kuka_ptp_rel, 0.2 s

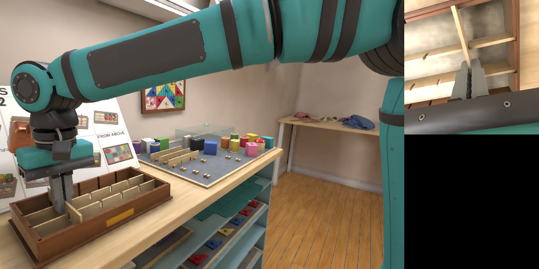R joints -6 7 98 0 75 27, 724 68 898, 0 0 -100, 37 93 0, 3. Camera 365 355 1136, 27 -94 -22, -96 -28 4

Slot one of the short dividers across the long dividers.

PTP_REL {A1 0.04, A2 0.05, A3 0.10, A4 0.00, A5 -0.16, A6 -0.04}
GRIP(0.0)
